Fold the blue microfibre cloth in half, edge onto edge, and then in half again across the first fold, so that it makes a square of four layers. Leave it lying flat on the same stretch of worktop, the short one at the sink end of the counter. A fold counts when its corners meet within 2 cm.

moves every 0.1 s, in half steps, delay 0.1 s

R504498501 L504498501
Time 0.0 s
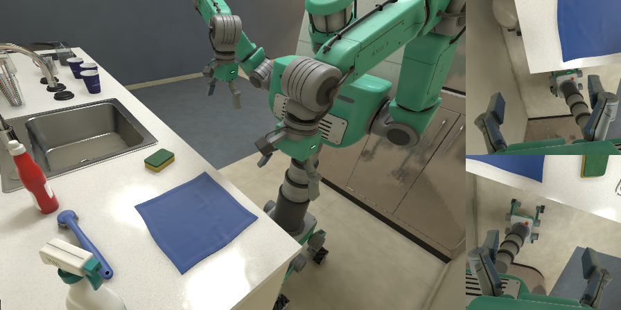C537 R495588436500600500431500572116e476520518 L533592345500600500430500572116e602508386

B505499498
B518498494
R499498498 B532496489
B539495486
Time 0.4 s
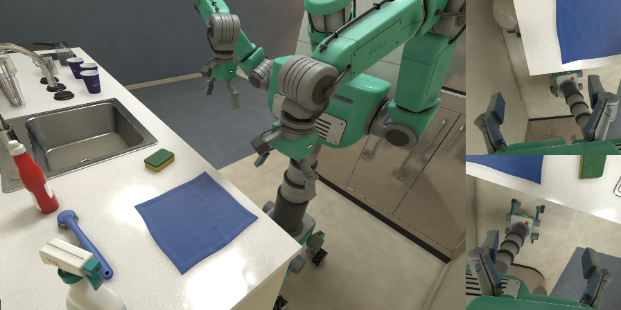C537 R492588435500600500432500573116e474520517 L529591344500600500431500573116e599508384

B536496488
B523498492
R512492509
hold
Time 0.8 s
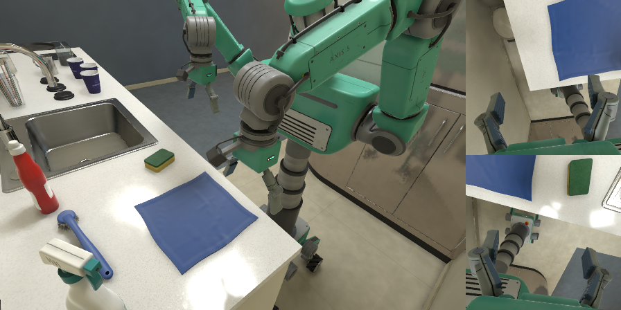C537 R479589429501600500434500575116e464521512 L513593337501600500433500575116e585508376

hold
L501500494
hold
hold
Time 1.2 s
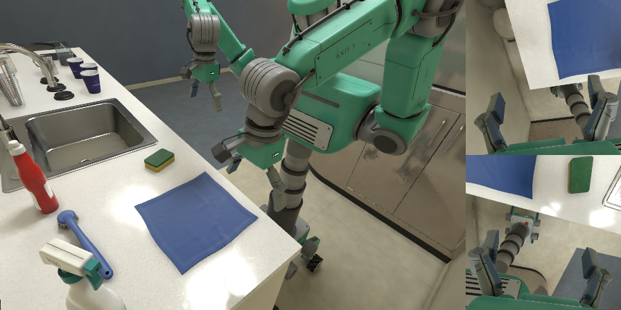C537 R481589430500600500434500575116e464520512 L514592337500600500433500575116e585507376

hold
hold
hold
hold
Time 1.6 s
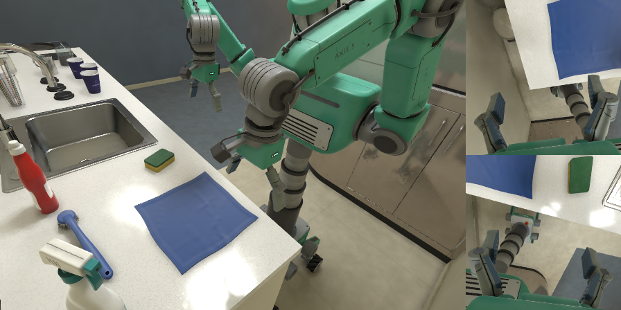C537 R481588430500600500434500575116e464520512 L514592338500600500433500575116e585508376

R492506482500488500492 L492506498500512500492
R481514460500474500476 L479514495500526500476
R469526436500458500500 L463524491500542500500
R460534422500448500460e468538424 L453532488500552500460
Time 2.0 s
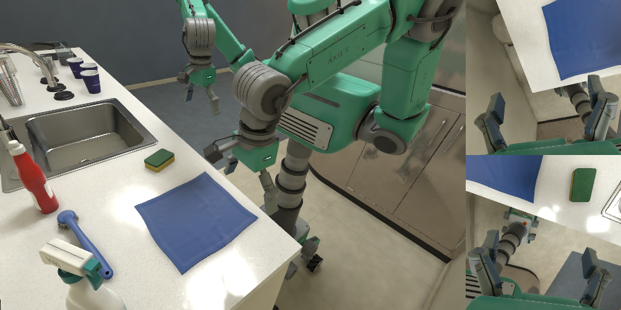C537 R477591425501600500425500566115e463522508 L511594337501600500444500583115e583509373

R455538415500442502500e467546417 L450534487500558502500
R454538412500440502472e472550415 L449534489500560502470
R455538410498438501500 L449534489500562502500
R455538410498438500480 L449536489500562500479
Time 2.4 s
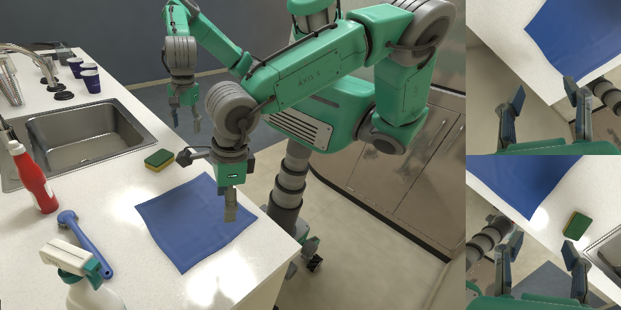C537 R467599407500600501404500529058e456530492 L499602335501600500483500599059e575517365

R455538415498438501500 L451536490500562500500
R458538421498438501481e492558426 L453534490500560502480
R462536429498438501500e495560431 L459532492500560502500
R463538433498440501494e499560432 L460534494500560502495
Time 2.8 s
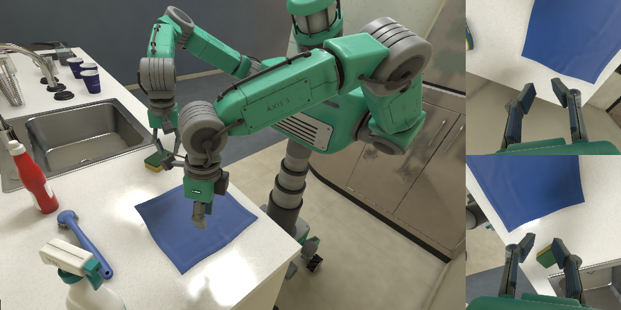C537 R458607391501600501401501489029e454541475 L489609333501600500523500597028e567528357

R461548426498450501500e506566425 L456546493500550502500
R458562421498460501500e515574415 L453558490500540502500
R461574426498464501500e520578419 L457568491500536500500
R466576438498464501500e523578425 L465570493500536500500
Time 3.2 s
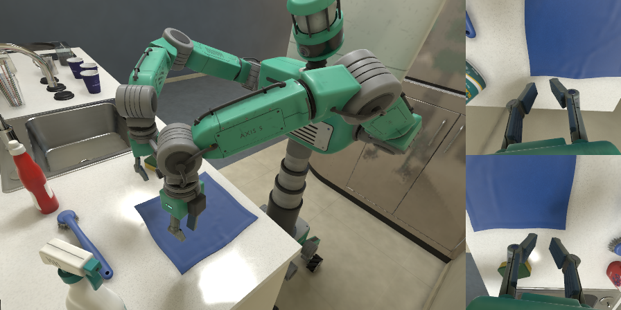C537 R448620373501600501413501450023e455555460 L478621331500600500560500580024e558540353

R478562455498470501500e523564442 L476558498500530502500
R487542470497478503500e519550457 L484538498500520502500
R495518486497488503500 L494516499500510502500
L500504502500504502500
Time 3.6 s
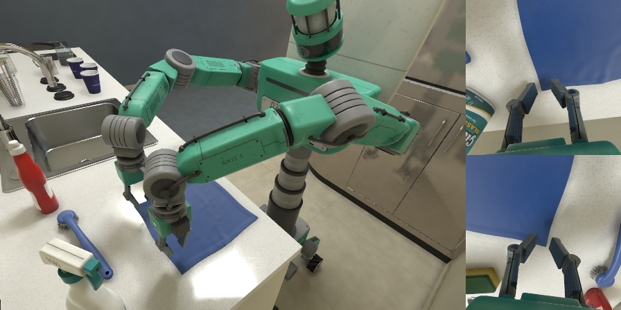C537 R443633364500600501425501434023e459567448 L472633330501600500574499567024e552552352

R501496502
L503496503
hold
hold
R503496503 L504494501
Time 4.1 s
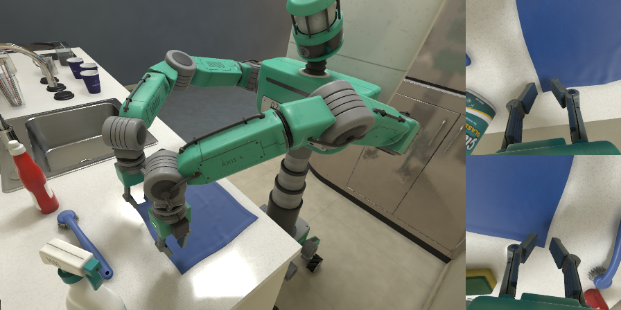C537 R442633364500600500425500434023e459568448 L472633330500600500575500566024e552553352

R503494503 L505494503
L505494503
hold
hold
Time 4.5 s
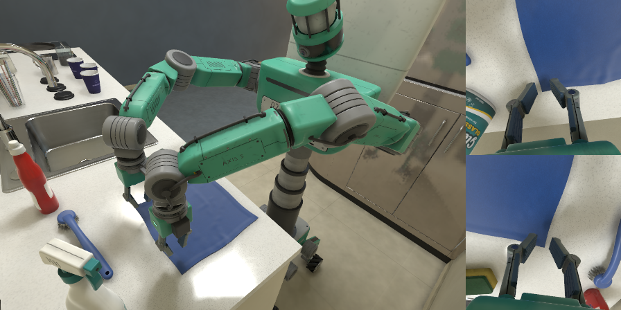C537 R442633364500600500425500434023e459568448 L473632330500600500575500566024e552553352

L504498501
R503510503 L502510500
R503532503 L502534500
R501548502 L500550500
R502550500 L500550498
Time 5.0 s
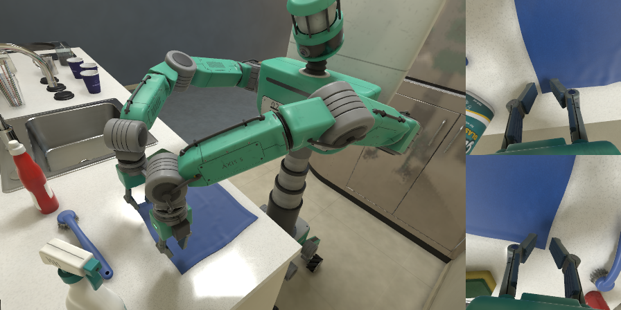C537 R443636364500600500425500434023e458569448 L473636330500600500575500566024e551554351

R501534502 L502534500
R503514503500500500500 L503514503
hold
hold
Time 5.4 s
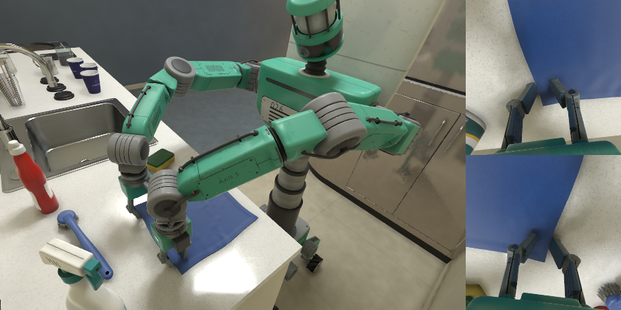C537 R443644364500600500425500434023e458573447 L472644329500600500575500566024e550559351

hold
R501498502 L502498500
R501500502 L502500500
L502502500
R501500502
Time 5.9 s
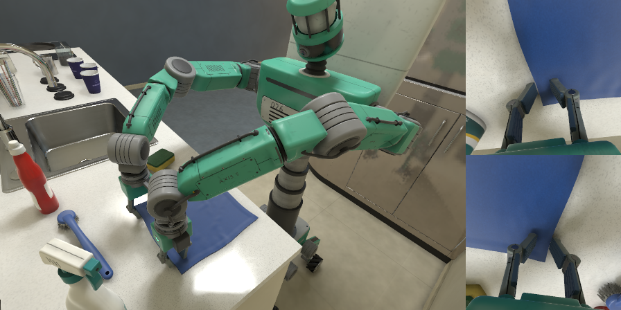C537 R443644364500600500425500434023e458573447 L472644329500600500575500566024e550559351

R501502502 L503502503
hold
R501502502500500500490 L502502500500500500490
R501502502500500500490 L502502500500500500490
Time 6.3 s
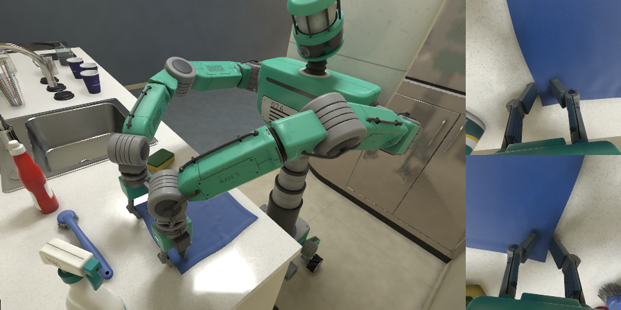C537 R443644364500600500425500434023e458573447 L472644329500600500575500566023e550559351

R501502502500500500490 L502504500500500500490
hold
L502502500500500500492
R500502500500500500493 L502504500498500500493
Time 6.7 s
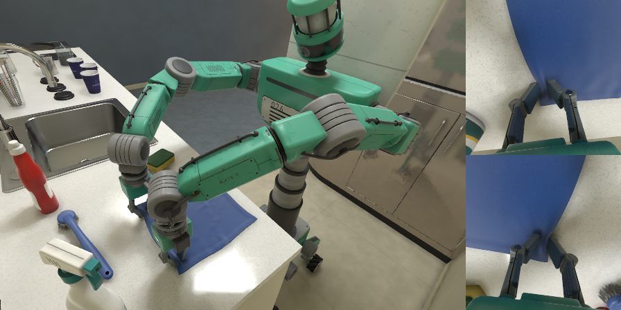C537 R443644364500600500425500434013e458573447 L472644329500600500575500566013e550560351

R501502502500500500493 L502504500498500500493
R501502502500500500493 L502504500500500500494
L502504500
hold
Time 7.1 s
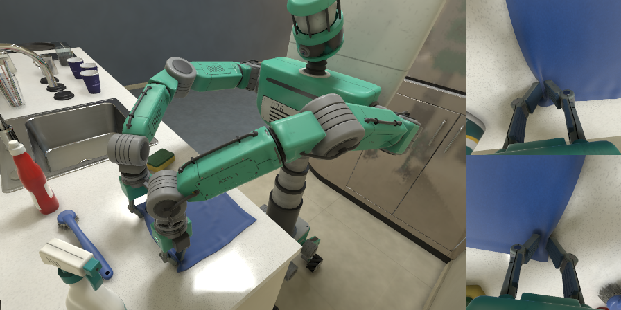C537 R443644364501600500425500434009e458574447 L472644329501600500575499566005e549560351

hold
R501504502
hold
R501502502 L502506500
hold
L502504500500500502490
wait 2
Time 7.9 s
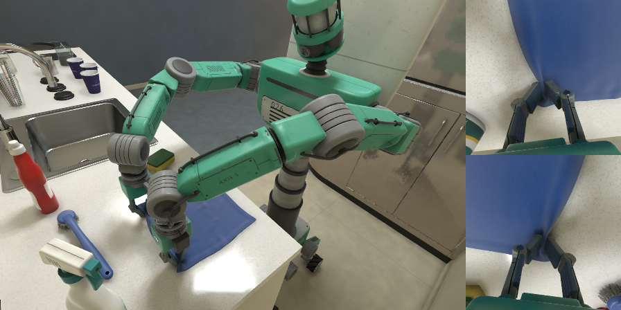C537 R443644364500600500425500434005e458574447 L472644329500600500575500566005e549560351

hold
hold
hold
hold
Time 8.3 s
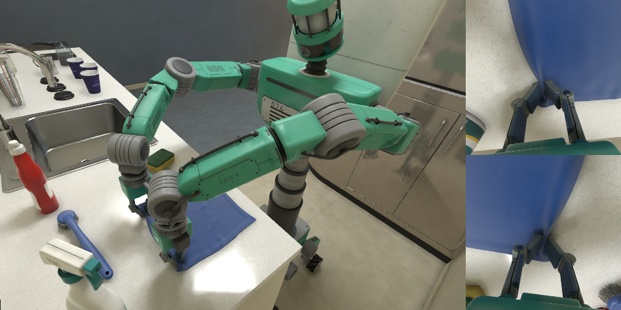C537 R443644364500600500425500434005e458574447 L472644329500600500575500566004e550560351

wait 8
R502504500
hold
R501502502 L504504501
hold
hold
R501504502
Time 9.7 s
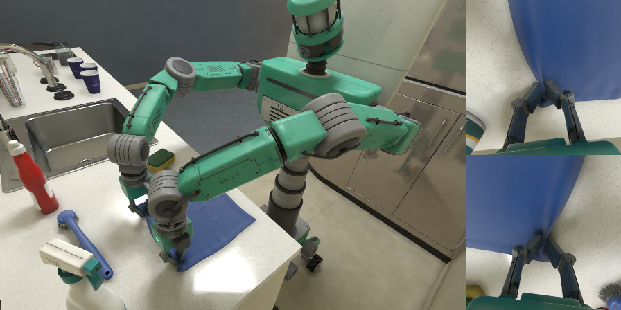C537 R443644364501600500425500434005e458574447 L472644329500600500575500566004e550559351

hold
R501502502
hold
hold
hold
hold
hold
R501504502
hold
hold
R501502502
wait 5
R508484508497500505500 L511486507497500503500
R517464515494500509500 L519466515492500506500
R532440529489500512500 L532442529489500512500
R544428540486500515500 L544428538486500513500
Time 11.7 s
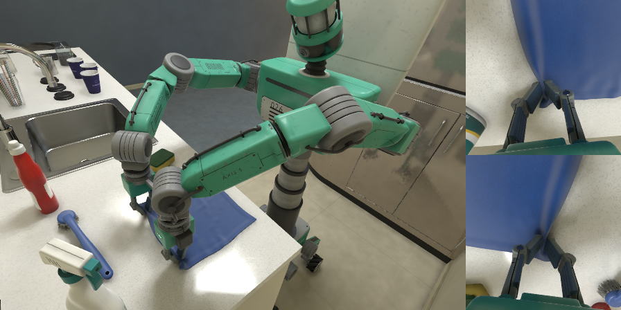C537 R443643365498600499425498434005e457569450 L473643330498600499575502566004e552553351

R554428549486500515500e485426558 L552428546486500515500
R559440552486500515500e490436555 L559440552486500513500
R564456555486500515500e498440551 L563454555488500514500
R570468559488500514500e505442545 L567468560488500514500
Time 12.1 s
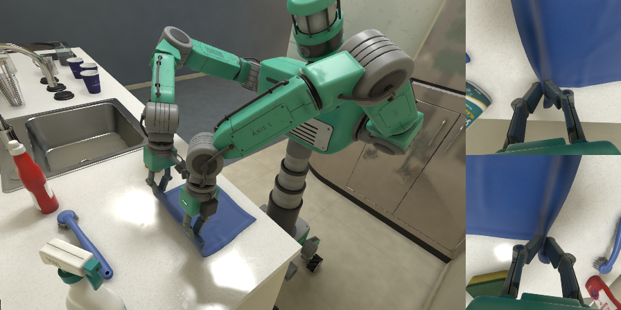C537 R455628374486598488426481435005e454552463 L484628339486598487574519565004e564530359

R571482561488500514500e509450537 L571482561486500513500
R569496561488500514500e514456528 L567494560486500513500
R559508552489500512500e513470516 L557506551489500512500
R544510538492500508500 L542510537492500508500
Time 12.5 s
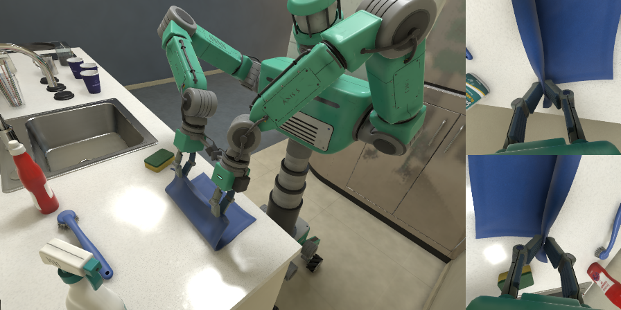C537 R469624387475594479429467437005e456540472 L498624352476595478571532563004e573514375

R524508518 L524508518497500505500
R509502506500500502500
hold
hold
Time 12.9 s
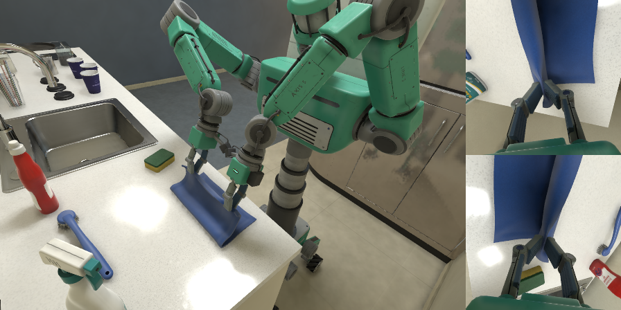C537 R475626392471592475431462439005e458537473 L504626357472593475569538561004e573511385

hold
hold
hold
hold
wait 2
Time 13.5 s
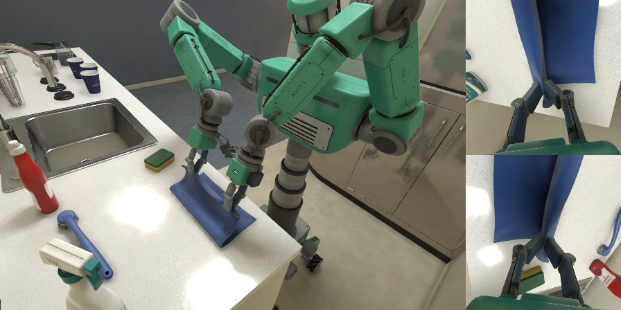C537 R475626392471592475431462439005e458536473 L504626357472593475569538561004e573511385

hold
Le501504480
Le506506460
L504498501e511508447
Le511510441
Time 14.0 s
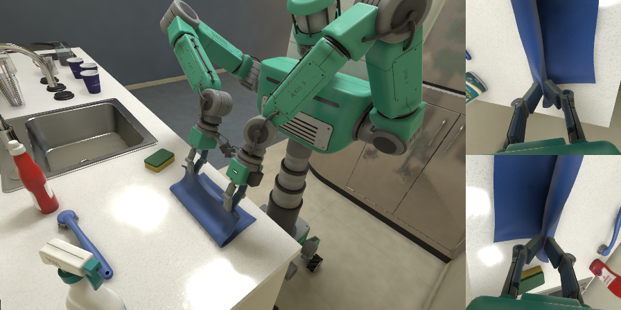C537 R475626392471592475431462439005e458537473 L504626357472593475570538561004e574512382

Le512514435
L502498500e514518427
Le516526421
Le517532418
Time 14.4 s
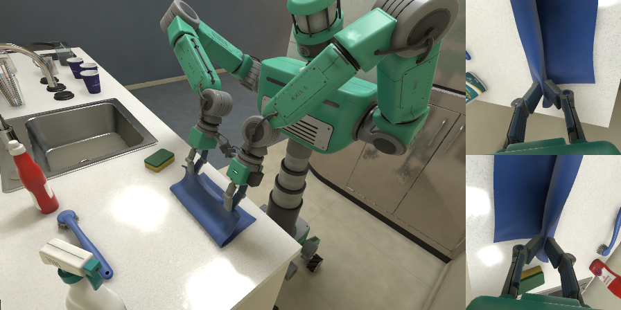C537 R475626392471592475431462439005e458537473 L504626357472593475569538561004e578513369

R506498501 L505500503e515534423
R521506516497500505500 L519508515495502505500e504512474
R538518530492502508500 L534520529489502510500e489486534
R546536540489502512500 L542534539486502513500e470478571
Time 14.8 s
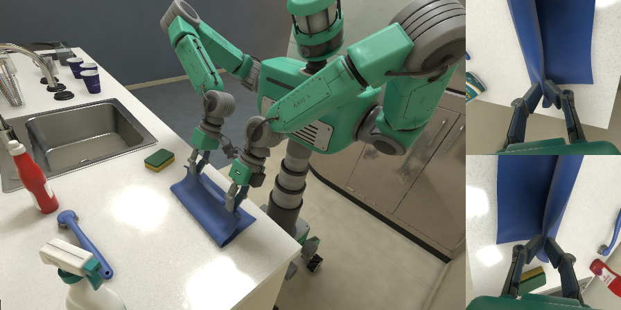C537 R478628394469591474431460440005e459536473 L506628358470591473569541560004e581518356

R544548540486500513500 L542548539488500514500e458496560
R532548529489500512500 L532550527491500512500
R520540517492500508519 L522542518491500510519
R513522507495500505500 L512522509
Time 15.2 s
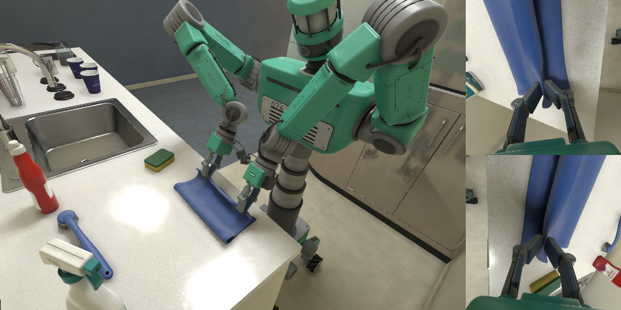C537 R485637401461586466435449444005e462536467 L514638365461586466565551556004e574516367

R507506504
hold
hold
hold
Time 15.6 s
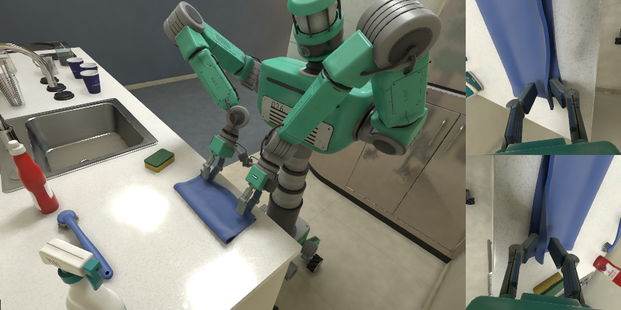C537 R486640401460585465436447445024e463537464 L515640366460585465564553555023e572519366

hold
hold
hold
R511482513510500492500 L514482512508500492500
R522466526518502484500e492482533 L521466522517498484500
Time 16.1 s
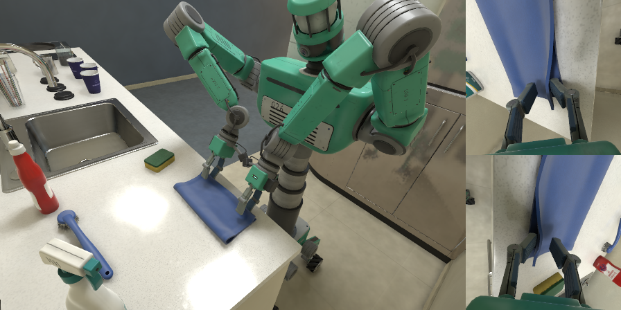C537 R486640401460585465436447445024e463537464 L515640366460585465564553555023e572519366

R519448540520502478500 L510446533520482486500e540468514
R506442551522500477500 L490436539520464493500e534488480
R490442557520498476500 L465442543522452495500e509506473
R480446565520500478500 L448454545519444497503e480516489
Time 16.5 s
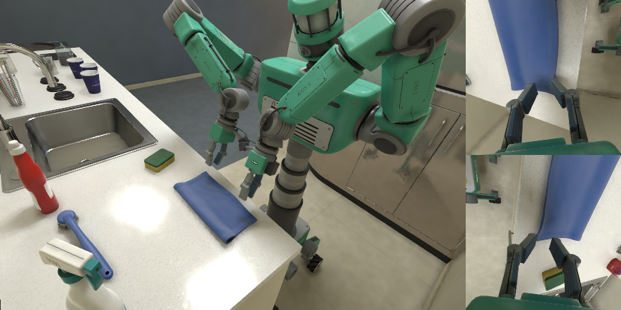C537 R489629410475595479428468438024e460533475 L516628372473592473557538573023e580512369

R478458564517500484500 L443470546519442497500e460524502
R479468559512500486500 L448482543519440499504e454526509
R480474557511500490500 L447490538519440499500
R478474556511500490500 L443494539518440501505
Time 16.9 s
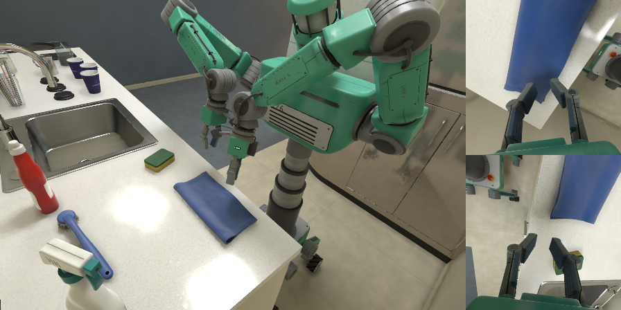C537 R485621423487598488425483436024e454533494 L504623382486596477521525594027e574516369

R478474556511500490500 L443496539518440501500
R478474554511500490500e483520566 L445498540518440501500
R481474551510500492500e485522558 L447502538518442501500
R484476548508500492500 L449508539516444500500
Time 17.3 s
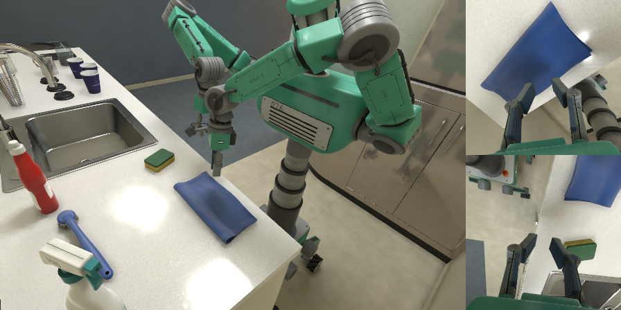C537 R480617433493600494425491435024e451536509 L493623389495599485483514598029e563522374

R487476542508502494500 L449522541516444500500
R490476539507502496500 L452536544516448500500e445560507
R495482528505500497500 L462536536512460501500e455560491
R498488516 L478528521508474500500
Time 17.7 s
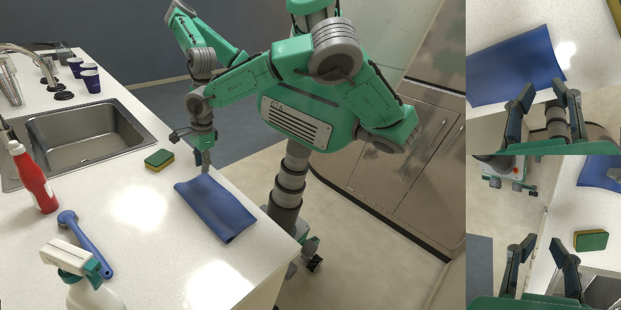C537 R477612443499600499424499435024e450539520 L481628399500600496445503583029e553532378

L492512508506486501500
R504494501502500500500 L501500502
hold
hold
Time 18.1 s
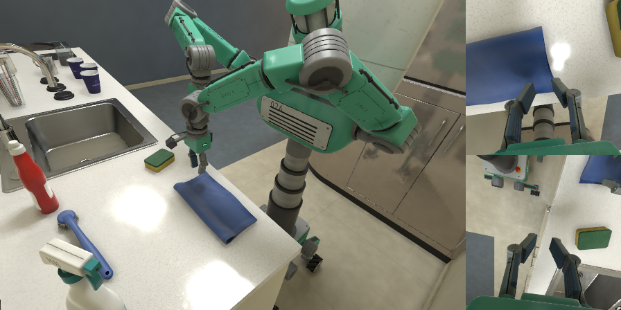C537 R476611445500600501424500435024e450539523 L478632402500600500435500576029e549537377

hold
hold
L496518483e486524488
L491540469498500501500e481544470
L491552469e478550472
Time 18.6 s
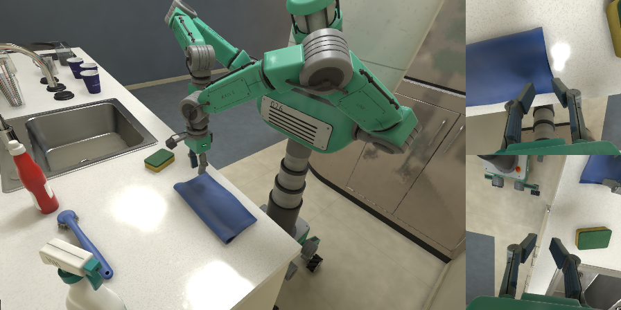C537 R476611445500600501424500435024e450539523 L477633401500600500435500576029e549538376

L495548480
L500528494500500500500
hold
L504498501
